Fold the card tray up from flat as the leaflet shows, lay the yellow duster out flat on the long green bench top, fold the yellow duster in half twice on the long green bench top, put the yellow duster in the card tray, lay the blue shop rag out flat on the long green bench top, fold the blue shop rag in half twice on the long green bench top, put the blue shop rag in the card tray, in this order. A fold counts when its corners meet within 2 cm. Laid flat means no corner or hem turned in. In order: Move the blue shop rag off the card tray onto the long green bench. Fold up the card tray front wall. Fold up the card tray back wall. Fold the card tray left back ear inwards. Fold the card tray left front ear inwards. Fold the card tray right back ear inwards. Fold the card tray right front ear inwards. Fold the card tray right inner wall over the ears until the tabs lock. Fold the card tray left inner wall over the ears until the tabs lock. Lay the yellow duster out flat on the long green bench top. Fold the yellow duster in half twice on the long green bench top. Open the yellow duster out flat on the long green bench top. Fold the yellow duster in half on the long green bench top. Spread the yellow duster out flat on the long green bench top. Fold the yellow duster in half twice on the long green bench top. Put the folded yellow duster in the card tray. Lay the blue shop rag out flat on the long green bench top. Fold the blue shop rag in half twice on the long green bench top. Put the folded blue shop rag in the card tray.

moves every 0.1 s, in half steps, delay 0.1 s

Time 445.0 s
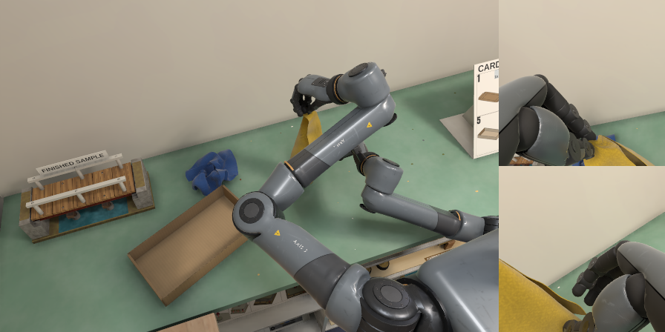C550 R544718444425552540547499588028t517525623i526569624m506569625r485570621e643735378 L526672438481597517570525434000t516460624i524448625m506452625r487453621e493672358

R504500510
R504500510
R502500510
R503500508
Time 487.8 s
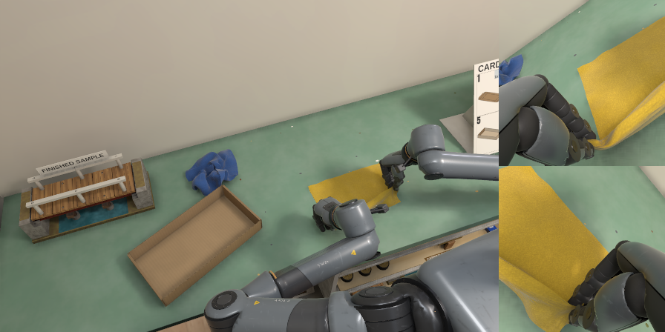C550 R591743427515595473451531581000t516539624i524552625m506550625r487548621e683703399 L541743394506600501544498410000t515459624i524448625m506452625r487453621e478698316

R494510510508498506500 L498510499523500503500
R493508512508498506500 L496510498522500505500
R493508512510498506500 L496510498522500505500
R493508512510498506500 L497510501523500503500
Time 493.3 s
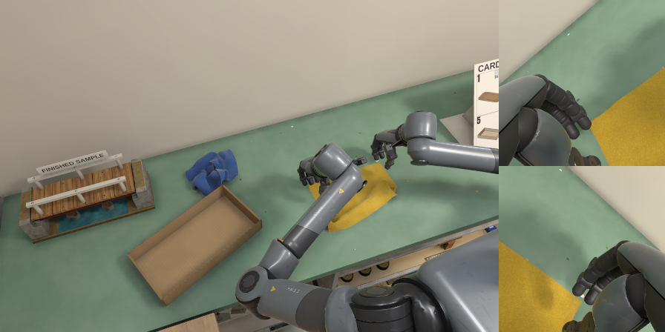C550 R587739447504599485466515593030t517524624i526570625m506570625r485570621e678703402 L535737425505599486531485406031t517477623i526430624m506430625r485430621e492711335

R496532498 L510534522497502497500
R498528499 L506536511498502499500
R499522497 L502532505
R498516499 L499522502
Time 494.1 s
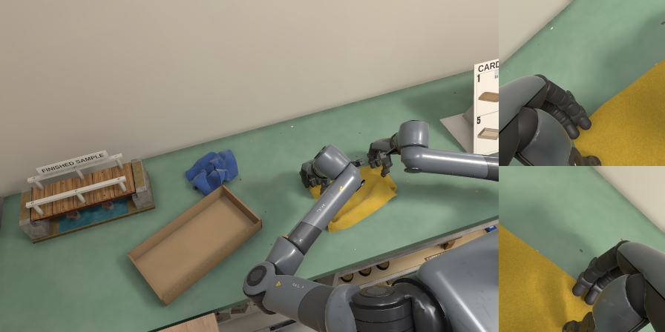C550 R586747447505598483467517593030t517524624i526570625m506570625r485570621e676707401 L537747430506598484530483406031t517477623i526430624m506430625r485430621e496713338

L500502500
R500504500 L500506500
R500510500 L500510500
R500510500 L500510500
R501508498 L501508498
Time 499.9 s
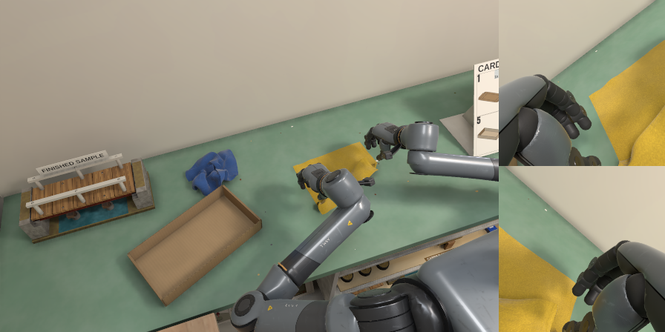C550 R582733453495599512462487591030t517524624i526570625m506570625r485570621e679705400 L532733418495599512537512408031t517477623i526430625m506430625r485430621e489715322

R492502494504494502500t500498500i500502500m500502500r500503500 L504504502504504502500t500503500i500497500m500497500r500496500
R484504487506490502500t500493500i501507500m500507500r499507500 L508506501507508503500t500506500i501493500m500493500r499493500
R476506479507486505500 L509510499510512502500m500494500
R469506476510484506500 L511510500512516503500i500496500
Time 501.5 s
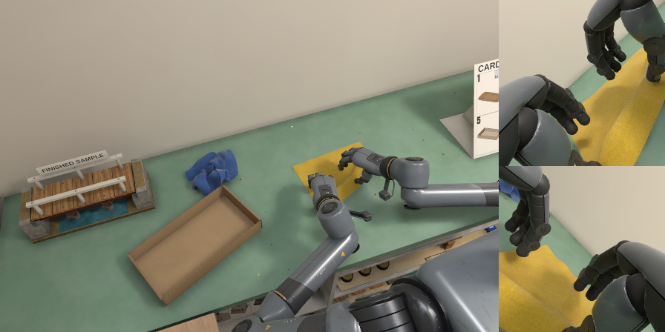C550 R562743440475593527436463567043t517517624i526577625m506577625r485577621e678715394 L538744420497593537506537407043t516483623i526423625m506423625r485423621e488716308

hold
R500504500500498500500
L500500500
hold
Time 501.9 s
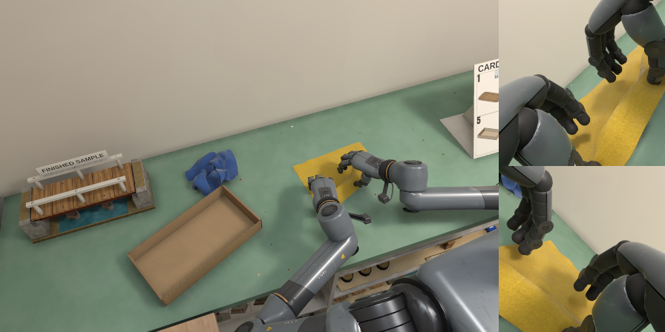C550 R562746439475593527436463567043t517517624i526577625m506577625r485577621e678716393 L538746420497593537506537407043t516483623i526423625m506423625r485423621e488717308

hold
hold
R500504500 L500504500
R500508500 L500510500
R500510500 L500510500
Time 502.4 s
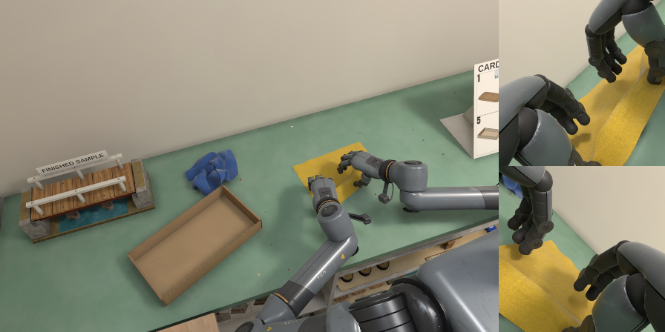C550 R562747440475593527436463567043t517517624i526577625m506577625r485577621e678716393 L538747420497593537506537407043t516483623i526423625m506423625r485423621e488717307

R499508502 L500508500
R499508502 Lt500501501
R499506502 L499506502t501502501
Lt501503501
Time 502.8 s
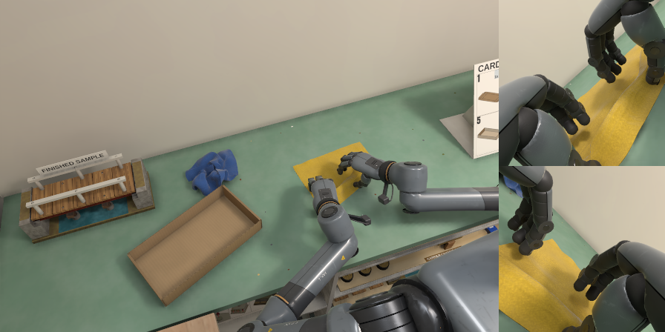C550 R562747439475593527436463567042t516518624i526577625m506577625r485577621e677717392 L539747420497593537506537407042t516481623i526423625m506423625r485423621e489718307

Rt501498500
Lt501503500
Rt501497500 Lt501504500
Lt502504500
R502504496 L501506498
R505504493 L502504494t502504501
R507506488 L504506491
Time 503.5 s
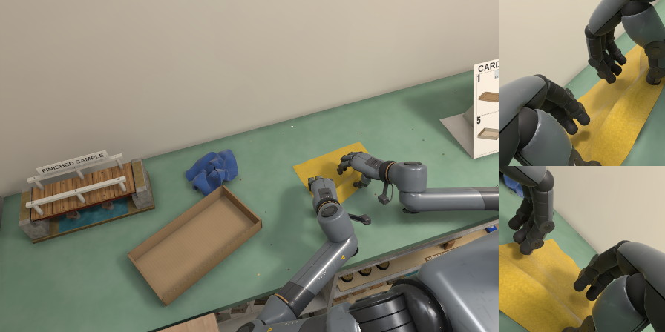C550 R562747439475593527435463567043t517518623i526577625m506577625r485577621e678717392 L539747420497593537506537407042t517482623i526423625m506423625r485423621e489718307

R509506484t500496501 L505506489t501505501
R511508479 L505506487
R511510479 L506506485t500507500
R511510479t500494500 L506508485
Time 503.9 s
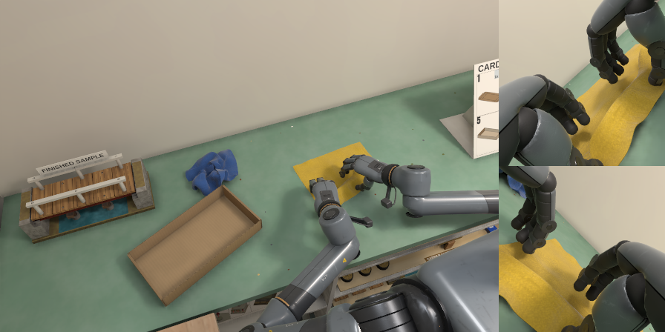C550 R563747436474593527436463567041t517519623i526577625m506577625r485577621e679717390 L539747418497593537506537407042t518481624i526423625m506423625r485423621e489718306

R512512477t500493500 L504510484t499507500
R512512477t500491500 L504510484t499508501
R512512477t500490501 L506508485t499509501
R512512477t500489501 L506510485
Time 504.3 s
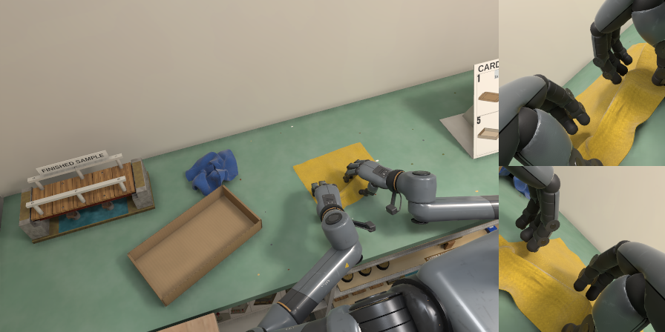C550 R566748431474593527436462567039t517521623i526577625m506577625r485577621e682718387 L541747415497593538506538408041t518481623i526423625m506423625r485423621e489718303

R514514478t499488501 L504512484t499510500
R514514478t499487501 L504512484
R514514478 L504510484t499511500
R514516478t500486501 L506510485t499512501
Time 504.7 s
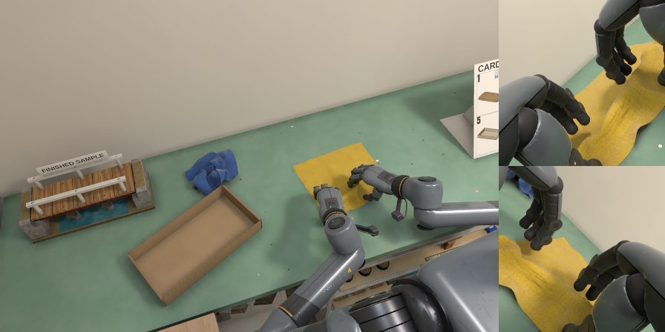C550 R568748426474593527436462567039t517521623i526577625m506577625r485577621e685718384 L542747412497593538506538408041t517481623i526423625m506423625r485423621e489719301

R512516477t500485501 L506512485
R512516477t500484501 L506512485t500512501
R512516481t500483501 L504512484
R511516485t500482501 L503512488
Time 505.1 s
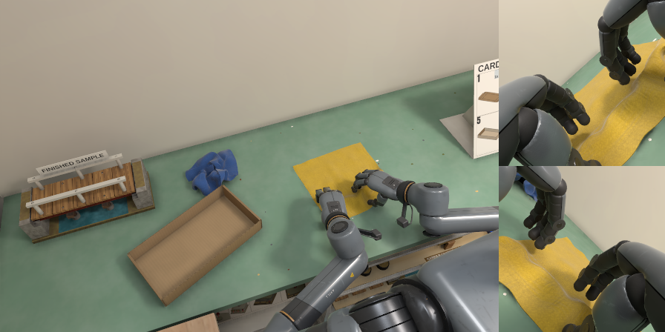C550 R570748421474593527436462567040t517520623i526577625m506577625r485577621e687719381 L543747409497593538506538408042t516481624i526423625m506423625r485423621e490719299

R509516489t500482501 L503512493t500513500
Rt500482501
R503516499t500482500 L501512498t501514500
Rt500482500
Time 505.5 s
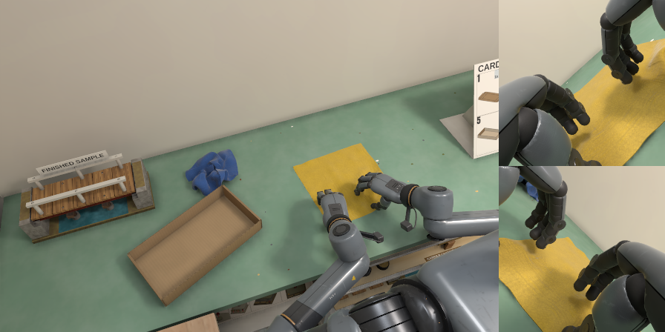C550 R572747419474593527436462567042t517519624i526577625m506577625r485577621e688719380 L544747407497593538506538408043t516482623i526423625m506423625r485423621e490719298

Rt500482500
R503516499t500482500
R504506500 L499502497
R507494503498502499500t501482500 L499492497t501514500
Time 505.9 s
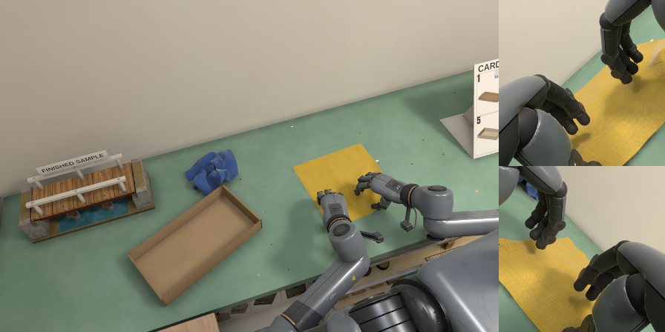C550 R572747419474593527435463567044t517516624i526577625m506577625r485577621e688719380 L544747407497593537506538407044t517483623i526423625m506423625r485423621e490719298

R513480510498504499500 L495478502498498499500t500511500
R519466517498506499500t500493499 L491466505496496498500t500504500
R527464524498508499500t499508500 L490460509492494499500t499492500
R531474530495510496500t499514500e516470513 L486462514490492498500t499489500
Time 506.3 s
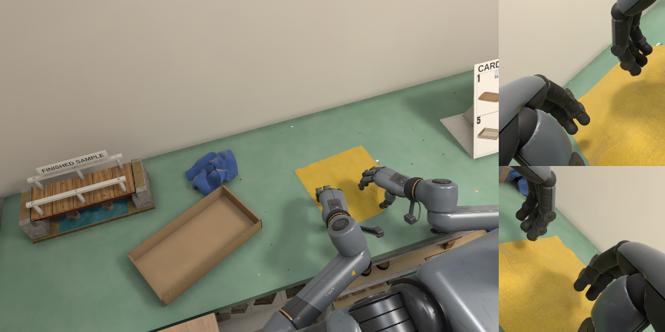C550 R575742421476593526437464569059t517501624i526577625m506577625r485577621e690716381 L542742407497594535508535407056t517496624i526423625m506423625r485423621e489718299

R534484533493512495500t500514500 L481468520486488496500t499490500
R536490534493512495500 L477474525482486497500t500494500
R537494535493512495500 L476476527480486496500e495488559
R537492535493514495500 L477474525480486496500
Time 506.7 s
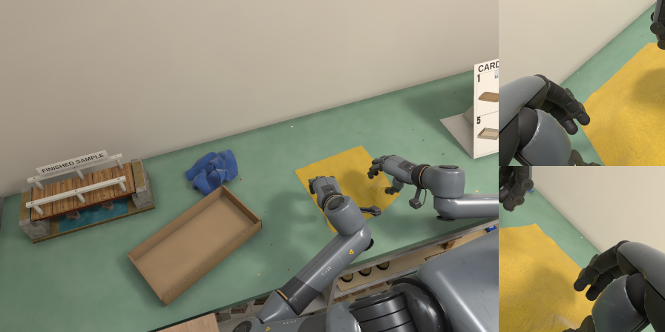C550 R583739428481595523442470576045t517515624i526577625m506577625r485577621e693711383 L538735412497597524517524404045t517485624i526423625m506423625r485423621e488716308

R532490533495512496500 L477476523482486497500
R527492529495510496500 L478480521484488498500
R523496523495508496500 L482484516487490499500
R517496516497506497500 L489488511492492499500
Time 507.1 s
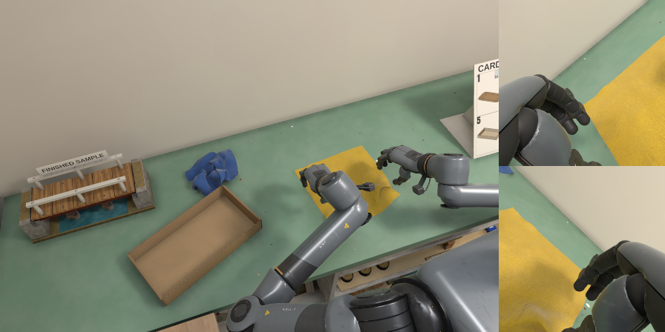C550 R590737435486597521448475582044t517516624i526577625m506577625r485577621e696707384 L533731416498599510527511404044t517484624i526423625m506423625r485423621e487714319

R508498508 L495494507
hold
hold
hold
R500506496
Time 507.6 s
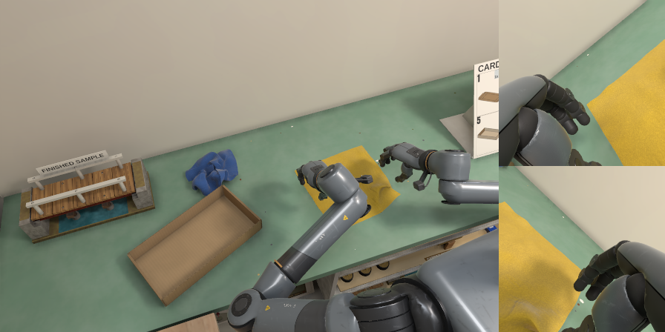C550 R591737436487597520450476583044t517516624i526577625m506577625r485577621e697705385 L532729417498600508530508405044t517484624i526423625m506423625r485423621e488713322

R498516490e499504497
R495526485
R495530485502500501500
R496530488
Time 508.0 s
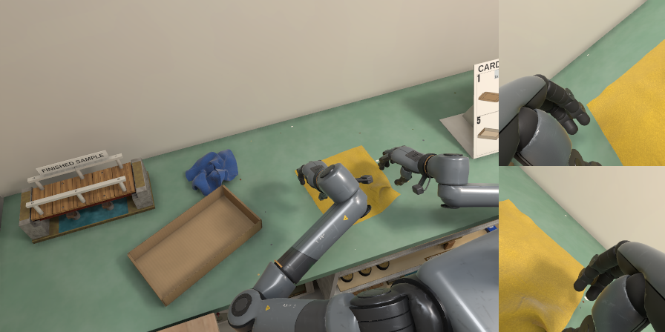C550 R591740435487597520450476583044t517516624i526577625m506577625r485577621e696706384 L533729417498600508529508405044t517484624i526423625m506423625r485423621e488713322

R499528493
R499524497
R501518498
R501510498
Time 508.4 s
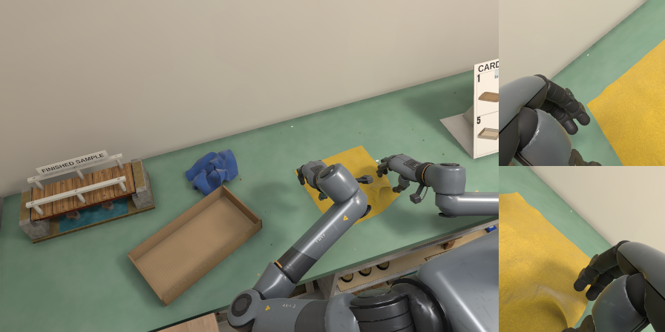C550 R590746433487597521450476583044t517516624i526577625m506577625r485577621e696710381 L533729417498600508529508405044t517484624i526423625m506423625r485423621e488713322

hold
R500500500
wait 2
R500504500
R500508500
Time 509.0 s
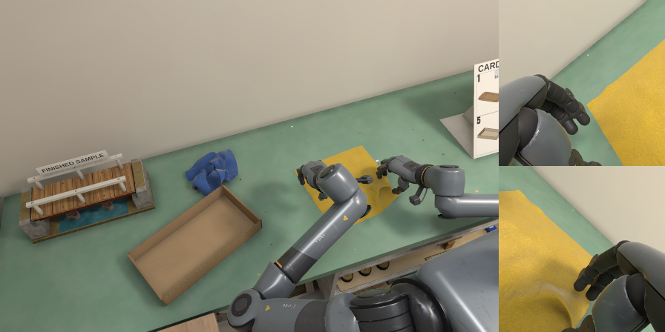C550 R590747433487597521450476583044t517516624i526577625m506577625r485577621e696710381 L533729417498600508529508405044t517484624i526423625m506423625r485423621e488713322

R500508500
R500506500
R500506500
hold
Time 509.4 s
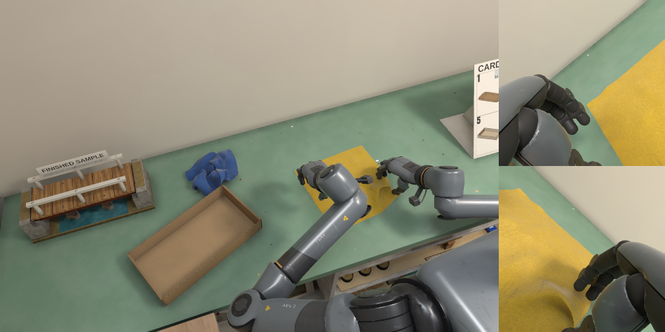C550 R590748433487597521450476583044t517516624i526577625m506577625r485577621e696711380 L533729417498600508529508405044t517484624i526423625m506423625r485423621e488713322

R503504497
R506502492
R507504488 L500500500
R511504485
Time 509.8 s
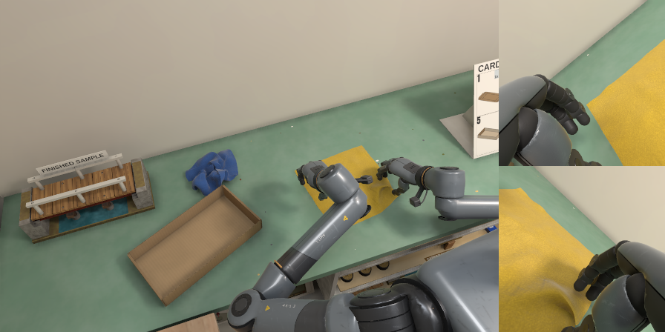C550 R591748432487597520450476583043t517518624i526577625m506577625r485577621e696710380 L532730417498600508529508405044t517484624i526423625m506423625r485423621e488713322

R511504483t499498500
R511506483t499497500
R509506484
R508506486
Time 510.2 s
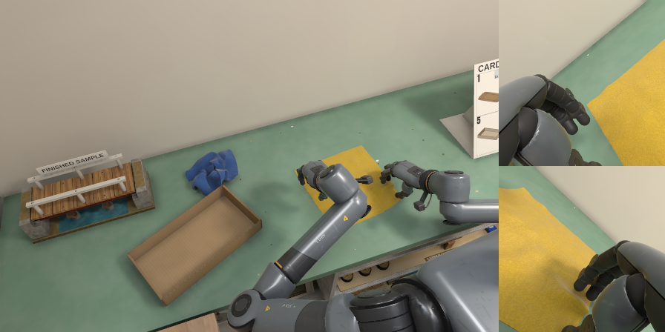C550 R593748429487597521450475583041t517519623i526577625m506577625r485577621e699710377 L533729417498600508529508405044t517484624i526423625m506423625r485423621e488713322

R507506488t500495501
R508506490t500494501
R505506493t500493501
R503506497
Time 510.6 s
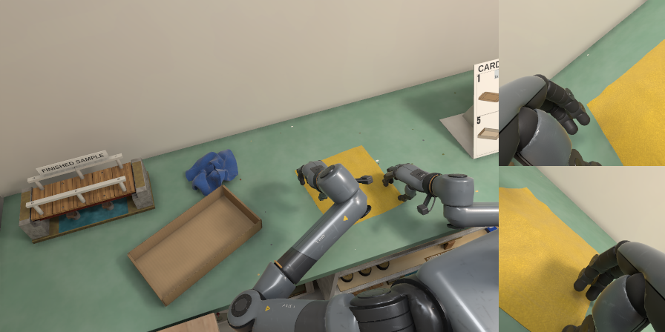C550 R594748426487597521450475583041t517519623i526577625m506577625r485577621e700709375 L532729417498600508529508405044t517484624i526423625m506423625r485423621e488713322

Rt500492501
hold
R500498500
R502492501t500492500
R501482503
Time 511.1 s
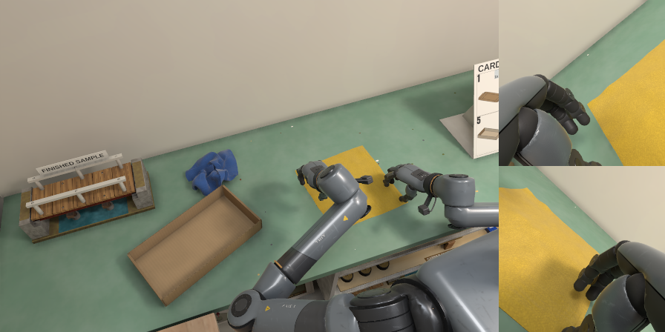C550 R594748426487597520450476583044t517516624i526577625m506577625r485577621e700709376 L532729417498600508529508405044t517484624i526423625m506423625r485423621e488713322

R499464508498502499500t500501500
R496452516496504498500t500505500
R496452526493504495500
R496458535490504494500
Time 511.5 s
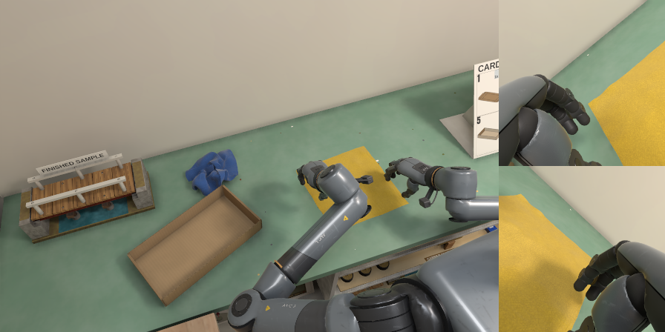C550 R594741428488597519451477584047t517513624i526577625m506577625r485577621e700707379 L533729417498600508529508405044t517484624i526423625m506423625r485423621e488713322

R494462541490506494500
R493464543490506494500
R494466541490506494500
R495472537490506494500e476482538
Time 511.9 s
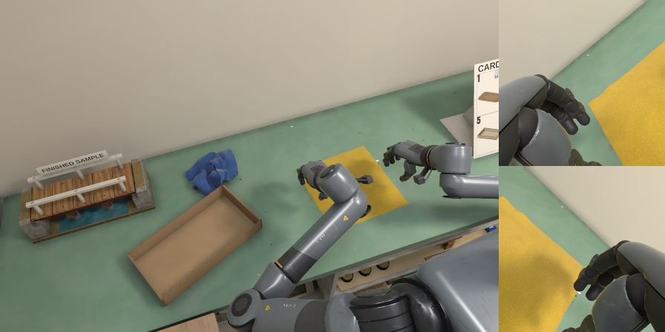C550 R593733436493599512453486587045t517516624i526577625m506577625r485577621e695704388 L533729417498600508529508405044t517484624i526423625m506423625r485423621e488713322

R497478529493504497500
R498484521494504498500
R500492511
R498496504
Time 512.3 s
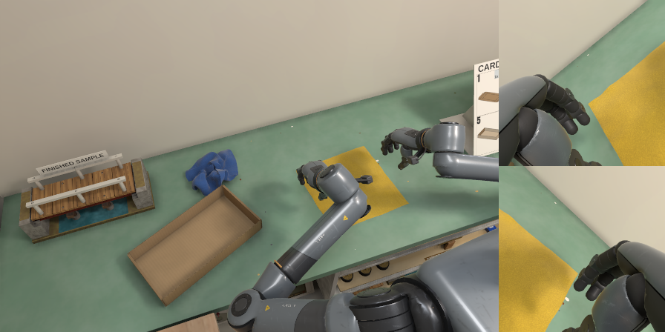C550 R593728442497600506456493590045t517516624i526577625m506577625r485577621e690702394 L532729417498600508529508405044t517484624i526423625m506423625r485423621e488713322

hold
hold
hold
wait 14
R493510501t500498500i500503500m500503500r500503500 L504508506498500499500t500503500i500497500m500497500r500497500
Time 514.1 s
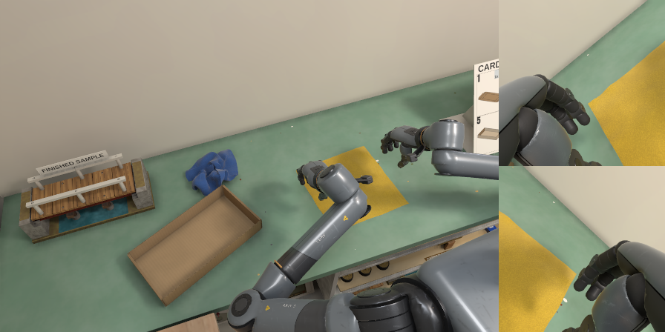C550 R592728442497600506456493590045t517516624i526577625m506577625r485577621e690702394 L533729417498600508529508405044t517484624i526423625m506423625r485423621e488713322

R484522502498502499500 L509518515494500498500
R476536505494502498500 L514528523493498497500
R471544507494504498500 L516536530494498500500
R469548507494504498500 L517542531494498500500
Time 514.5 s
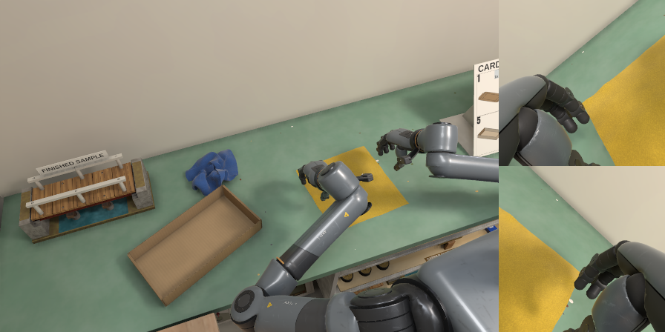C550 R589732443498600504457495590049t517514624i527580625m506580625r484580621e686704396 L534733420499600504530504405049t517486624i527420625m506420625r484420621e490714325

R472548504494502498500 L515542526494498498500
R482546501496502498500 L510542517496498498500
R491542501 L504540510
R496534500 L503532503
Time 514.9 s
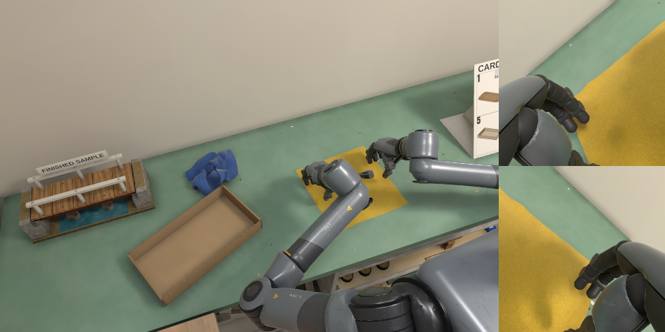C550 R584742444500600500459500591049t517514624i527580625m506580625r484580621e680709397 L537742425500600500532500405050t517486624i527420625m506420625r484420621e494716330

R498524499 L501524498
R501514498
L498504499
R500500500
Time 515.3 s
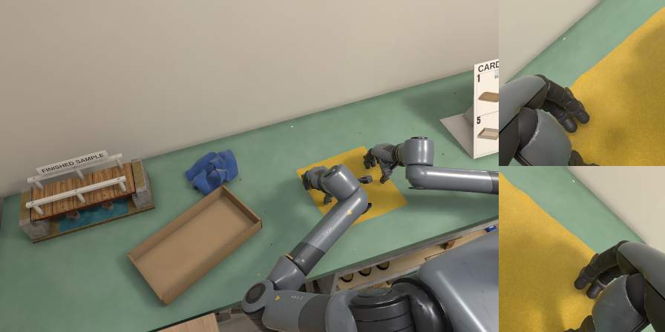C550 R583748444500600500459500591049t517514624i527580625m506580625r484580621e679711396 L538748426500600500532500405050t517486624i527420625m506420625r484420621e495718329

L500500500
L500500500
R500508500 L500508500
R500516500 L500516500
R500518500 L500518500
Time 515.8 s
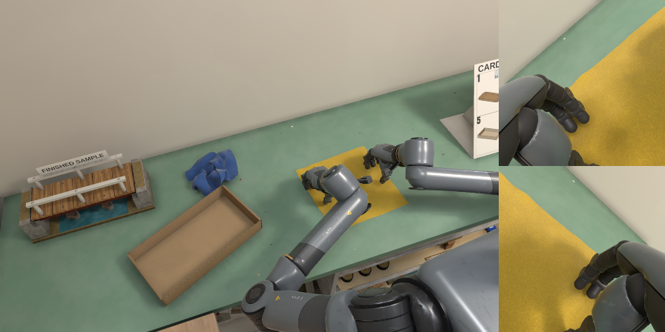C550 R583749444499600500459500591049t517514624i527580625m506580625r484580621e680711395 L538748426500600500532500405050t517486624i527420625m506420625r484420621e495718329

R500514500 L500514500
R503516499 L501514498498500499500
R502514501
R502512501t501499500 L500512500
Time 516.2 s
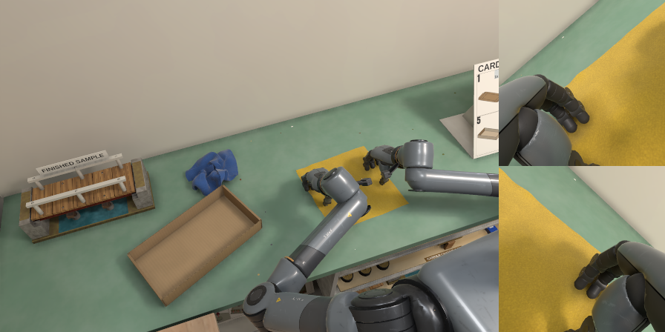C550 R583750444499600500459499591049t516514624i527580625m506580625r484580621e679712395 L538750426500600501532501405049t516486623i527420625m506420625r484420621e495718328

R502510501
L500510500t501501500
Rm500501500 Lt501501500
hold
Lm500499500
hold
R500508500498500499500t501499500
hold
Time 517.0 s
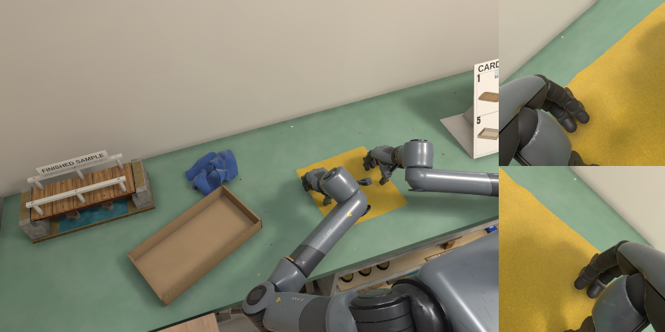C550 R583750444499600500459500591049t517514624i527580625m506580624r484580621e679712395 L538750426500600500532500405049t516486623i527420625m506420624r484420621e495718328

Lt501502501
Rt500499500
Lt502502501m500499501
hold
Lt502502500
hold
Rt500502500i500497500m500498500r500497500 Lt501498500i500503500m500503500r500503500
Rt500505500i500495500m500495500r500495500 Lt500495500i500505500m500505500r500505500
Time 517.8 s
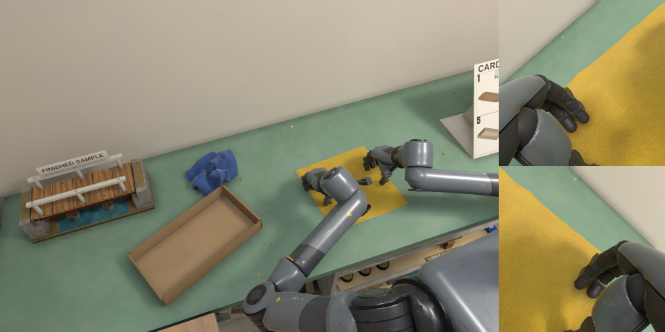C550 R583750444499600500459500591050t517514623i527580625m506580624r484580621e679712395 L538750426500600500531500405050t517487624i527420625m506420625r484420621e495718329

R502510501r500495500
Rt500505500i500495500m500495500r500494500 L500508500i500505500m500505500r500505500
Rt500504500i500495500m500496500r501494500 Lt500495500i500505500m500505500r500505500
R499508502t500504500i500495500m500496500r501494500 Lt500495500i500505500m500505500r500505500
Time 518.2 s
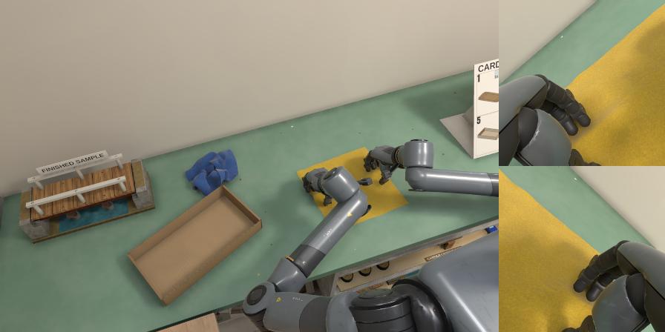C550 R583750444499600500459500591042t517517624i526575625m506575624r485573621e679712395 L538750425500600500531500405042t517485624i526426625m506425625r485426621e496718329

Rt500504500i500495500m500496500r501494500 L497510501t500495500i500505500m500505500r500505500
Rt500505500i500495500m500496500r501494500 Lt500494500i500505500m500505500r500505500
Rt500505500i500495500m500496500r501494500 Lt501493499i500505500m500505500r500505500
R501510503t500505500i500495500m500496500r501494500 L497508501t501493499i500505500m500505500r500505500
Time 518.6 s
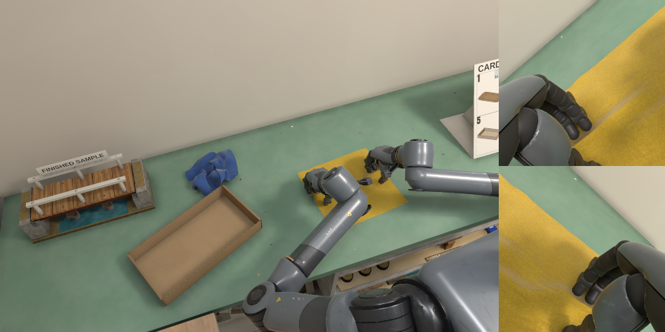C550 R583750444499600500459500591033t517520624i526569625m506570624r486566621e679712395 L538750425500600500531500405035t516483624i525432625m506432624r486432621e496718329

Rt500505500i500495500m500496500r501494500 Lt501493499i500505500m500505500r500505500
Rt500505500i500495500m500496500r501494499 Lt500495500i500505500m500505500r500505500
Rt500506500i500495500m500496500r501494499 L498510499t500496500i500505500m500505500r500505500
R502508501t501506500i500495500m500496500r501494500 Lt500496500i500505500m500505500r500505500
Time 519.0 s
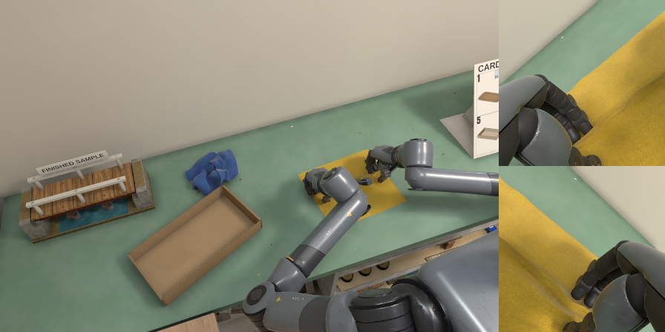C550 R583750444499600500459500591024t516524624i525564625m506565624r486559621e679712395 L538750426500600501531500405022t517476623i525438625m506438624r486438621e496718328

Rt501506500i500495500m500496501 Lt500495500i500505500m500505500r500505500
Rt501506500i499495500m500496501r500495500 Lt500495500i500505500m500505500r500505500
Rt500506500i499494500m500495500r501494500 Lt500494500i499505500m500505500r500505500
Rt500506500i499494500m500494500r501494500 Lt500494500i499506500m500505500r500505500
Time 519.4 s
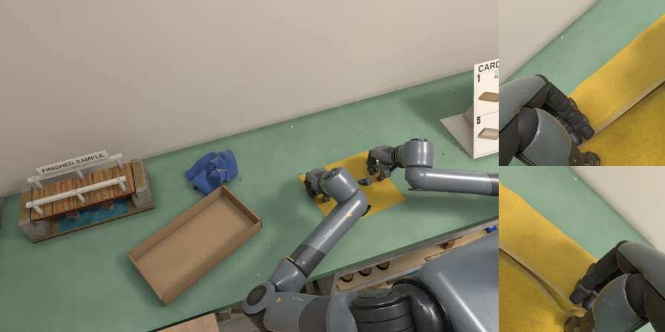C550 R583750444499600500459500591013t517529624i524558625m506560625r487552621e679712395 L538750426500600500531500405013t517473624i524443625m506444625r487444621e495718328

Rt500507500i499494500m500494500 Lt500494500i499506500m500505500r500505500
Rt500507500i499494500m500495500 Lt500493500i499506499m500505500r500505500
Rt500508499i499494498m500494499 L498510499t500493500i500506499m500505500r500505500
Rt501504499m500493499 Lt500492500m500504500
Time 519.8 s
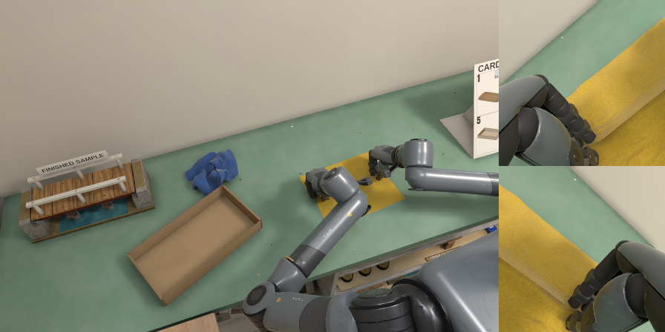C550 R583750444499600500459500591004t516533625i524552626m506555625r487547621e679712395 L538749426500600501531500405004t517469624i524448625m506449625r487450621e495718328

Ri500498499m500493499 L497510501t500492498m500503499
Rt502510498i500496499m500498499 Lt501485496i499508497m500505498
Rt502517496i499494498m500498498 Lt502478493i499511496m500508497
Rt503523493i499490496m500497497 Lt502477493m500508497
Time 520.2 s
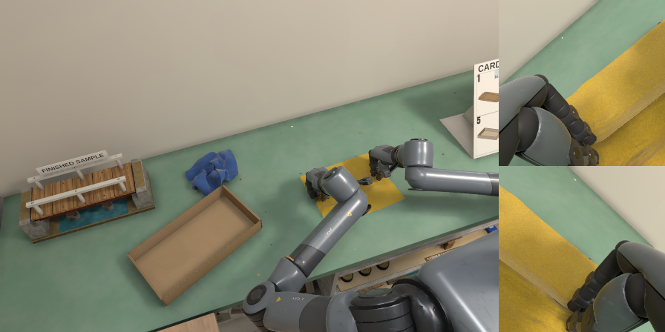C550 R583750444499600500459500591001t515533625i524549624m506551625r487547621e679712395 L538749426500600500531500405001t517468625i524451624m506450626r487453621e496718329

Rt503522493m500495497
Lm500507496
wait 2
R500502500 L496502498
R500492500 L496492498
R502478501 L498478499
